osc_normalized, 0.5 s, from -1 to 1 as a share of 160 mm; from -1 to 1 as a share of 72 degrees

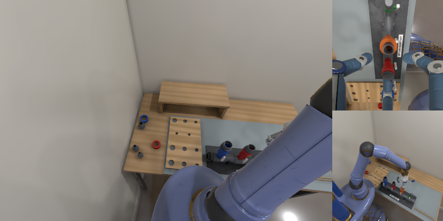R 335 -306 259, 0 0 -100, -87 50 0, 61, tips 0 -39 147, 33 20 146, -34 19 147. Base. Camera 15 158 843, 61 6 -79, 10 -100 0

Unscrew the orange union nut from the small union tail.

[-0.006, -0.039, -0.193, -0.001, 0.001, -0.054, 0.14, 0.000, 0.000, 0.000, 0.000, 0.000, 0.000, 0.000, 0.000, 0.000, 0.000, 0.000, 0.000]
